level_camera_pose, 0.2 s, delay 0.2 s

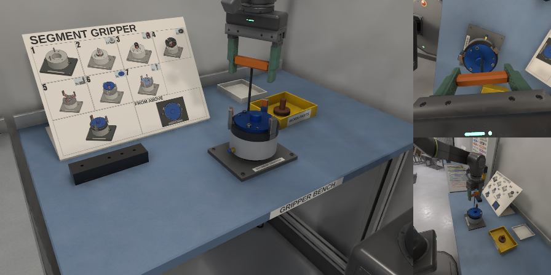R 96 236 670, 0 100 1, -83 0 56, 79. Base. Camera 459, 1 51 86, 100 -1 0
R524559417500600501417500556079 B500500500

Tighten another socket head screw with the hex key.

R524560414500600500404500472070
